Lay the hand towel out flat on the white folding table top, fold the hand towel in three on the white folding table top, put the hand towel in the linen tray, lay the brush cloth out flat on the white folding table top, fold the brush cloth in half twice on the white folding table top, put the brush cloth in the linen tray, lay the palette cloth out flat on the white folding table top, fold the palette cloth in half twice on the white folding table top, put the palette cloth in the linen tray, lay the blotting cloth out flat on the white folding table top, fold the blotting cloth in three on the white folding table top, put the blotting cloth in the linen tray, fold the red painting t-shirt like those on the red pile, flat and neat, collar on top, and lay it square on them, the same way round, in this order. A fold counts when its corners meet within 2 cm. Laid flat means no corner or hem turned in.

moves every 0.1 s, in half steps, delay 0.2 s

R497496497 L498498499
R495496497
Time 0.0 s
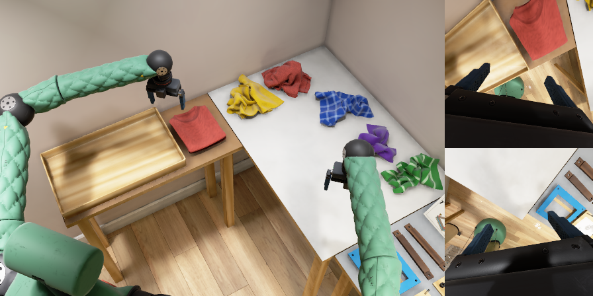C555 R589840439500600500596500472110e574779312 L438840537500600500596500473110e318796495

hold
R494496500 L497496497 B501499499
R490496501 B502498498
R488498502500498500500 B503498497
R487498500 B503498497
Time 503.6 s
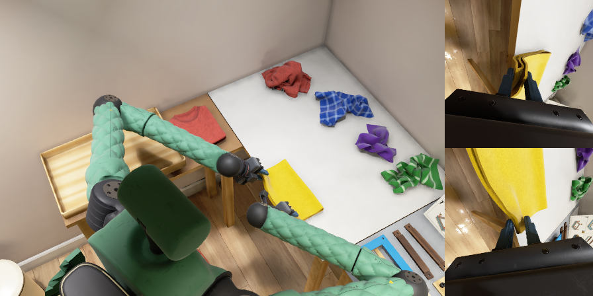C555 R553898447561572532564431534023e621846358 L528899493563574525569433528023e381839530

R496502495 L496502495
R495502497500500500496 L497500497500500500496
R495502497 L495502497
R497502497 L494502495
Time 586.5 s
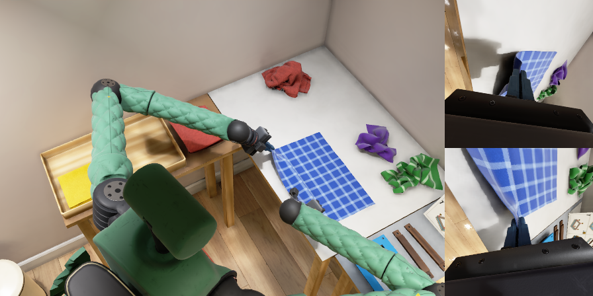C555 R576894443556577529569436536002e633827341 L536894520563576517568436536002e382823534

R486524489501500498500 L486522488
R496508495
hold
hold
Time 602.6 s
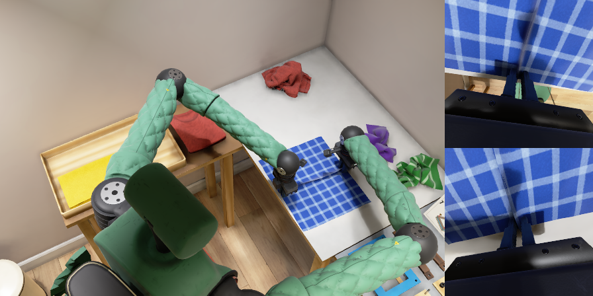C555 R607906502501600500460500592011e623816381 L546906476501600499541499409012e442813536

R498502499500500500496 L499502498500500500496
R498502499500500500504
R499504496500500500490 L499504496
hold
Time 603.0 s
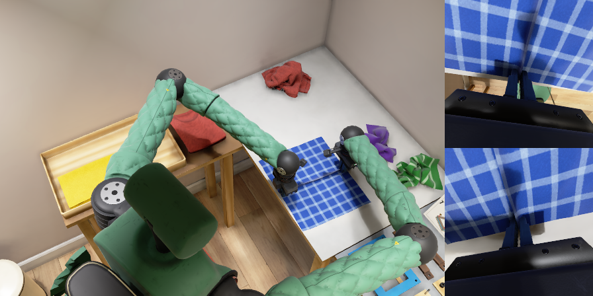C555 R607906502501600500460500592006e623816381 L546906476501600499541499409007e442813536

hold
hold
R499502496 L499502498
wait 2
R499504498 L497504497
hold
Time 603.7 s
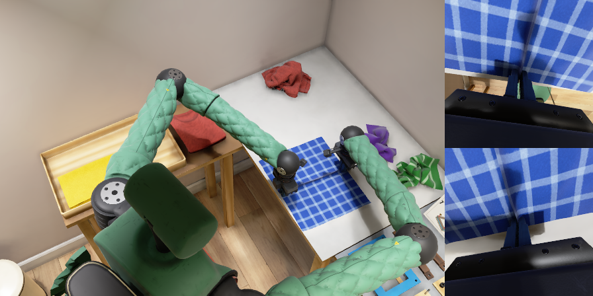C555 R607906502501600500460500592003e624816381 L546906476501600499541499409006e442813536

hold
R499502496 L499502498
hold
R499504496 L499504496
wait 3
L499502498
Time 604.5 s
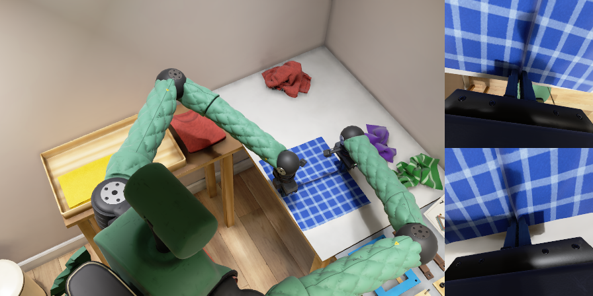C555 R607906502501600500460500592003e624816381 L546906476501600499541499409006e442813536

hold
R499502498
L499504496
R499504496
hold
hold
L499502498
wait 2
R499502498 L499504496
hold
R499504496
hold
L499502498
hold
L499504498
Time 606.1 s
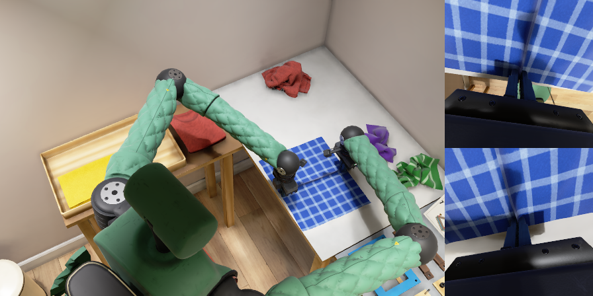C555 R607906502501600500460500592003e623816381 L546906476501600499541499409006e442813536

R499502496
hold
R499504498
L499502498
hold
L499504498500500500495
hold
R499502496
L499502496
R499504498
hold
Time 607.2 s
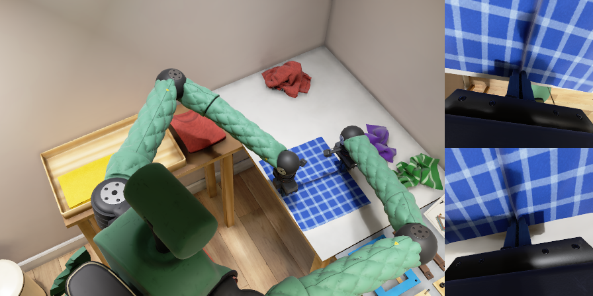C555 R607906502501600500460500592003e623816381 L546906476501600499541499409003e442813536

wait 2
R499478502 L496478501
R496454507501498502500 L495454506501500502500
R493438512 L495438510501498502500
R493440512500498500500 L497436509
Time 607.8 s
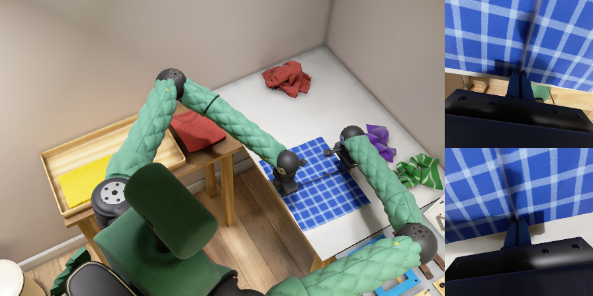C555 R607905503500600500460500592003e623816381 L546905476501600499541499409003e442812537

R494440516 L495438512
R496442520500498500500e486480531 L496442516500498500500
R496442522 L497444518
R494444521500498500500 L497444518
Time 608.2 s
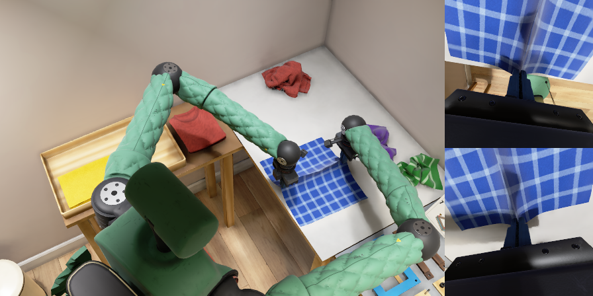C555 R606893506500600500458500591003e624811382 L545892478500600500542500409003e439806538

R492442523 L495442518
R490444524500498500500 L491446519500498500500
R489446526500498500500 L490446524
R488448529500498500500e477484540 L491448526500498500500
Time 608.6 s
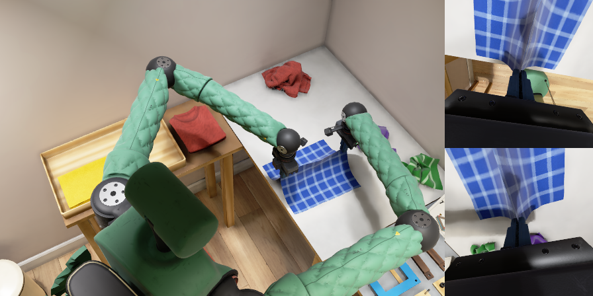C555 R605882511500600500457500590003e622805386 L545881483500600499542499409003e435800539

R488450529500498500500 L492454528500496500500
R487450533500496500500 L490454530
R486454536 L490456530501498502500
R486456538502498499500 L490456530e487480500
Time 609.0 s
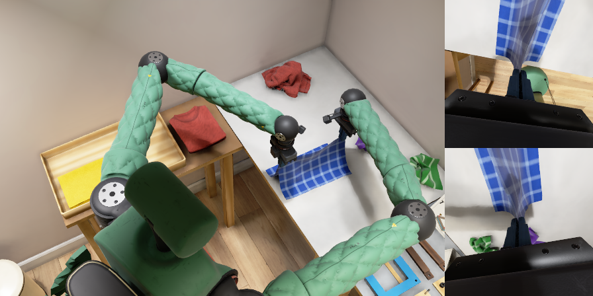C555 R602871518500600500456500590003e619800392 L543870489501600499544499410003e429794540

R484458538502498499500e467492550 L489460533502498499500
R482464537 L488462535502498499500
R479462542 L485464540
R480476539 L480476537
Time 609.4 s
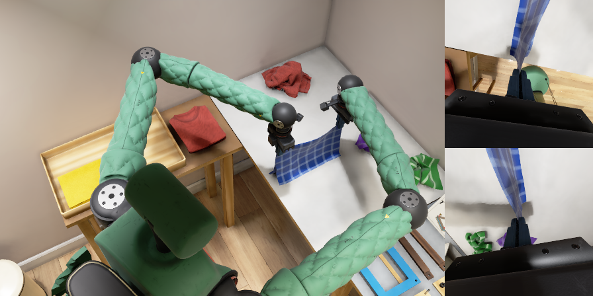C555 R599863526500600500454500589003e614797399 L540862496500600499545499411003e423789540

R489482524 L489482524
R496492507
hold
hold
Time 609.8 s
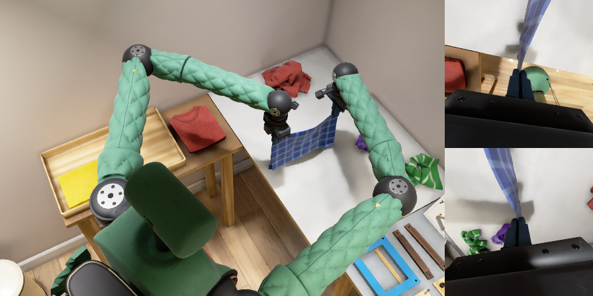C555 R596857534500600500454500589003e609794407 L537857504500600499546499411003e417787540

hold
hold
hold
R497496497
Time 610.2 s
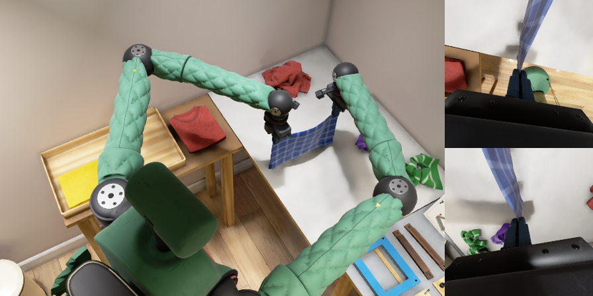C555 R596857534500600500454500589003e609794407 L538857503500600500546500411003e418787540

hold
hold
hold
hold
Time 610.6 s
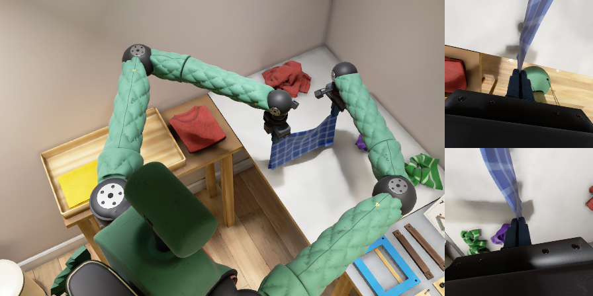C555 R595857534500600500454500589003e609794407 L537857504500600500546500411003e417787540

hold
hold
hold
hold
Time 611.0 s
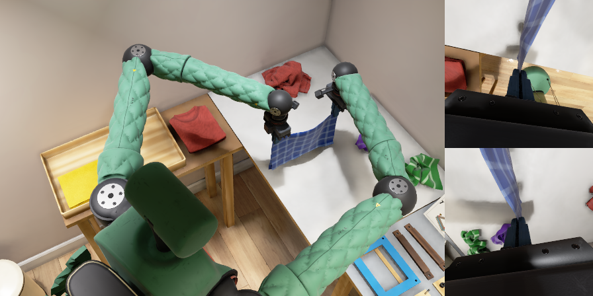C555 R596857534500600500454500589003e609794407 L537857504500600500546500411003e417787540

hold
hold
hold
hold
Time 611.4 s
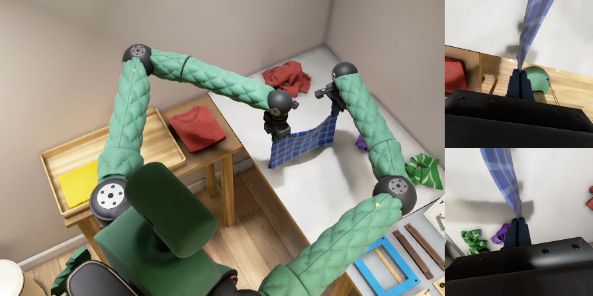C555 R596857534500600500454500589003e609794407 L537857504500600500546500411003e417787540

hold
hold
hold
hold
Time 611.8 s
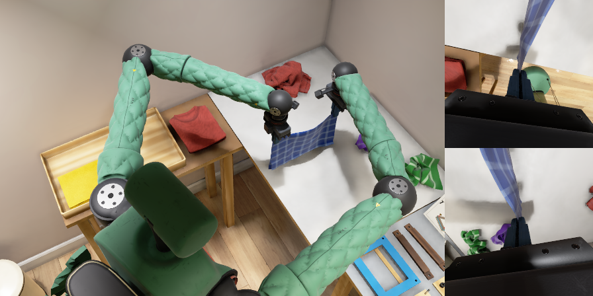C555 R596857534500600500454500589003e609794407 L537857504500600500546500411003e417787540

hold
hold
hold
hold
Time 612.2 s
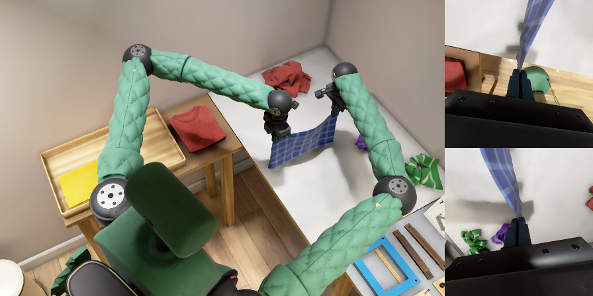C555 R596857534500600500454500589003e609794407 L537857504500600500546500411003e417787540

hold
hold
hold
hold
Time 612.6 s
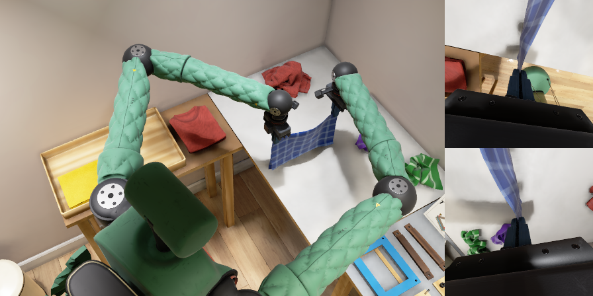C555 R596857534500600500454500589003e609794407 L537857504500600500546500411003e417787540

hold
hold
hold
hold
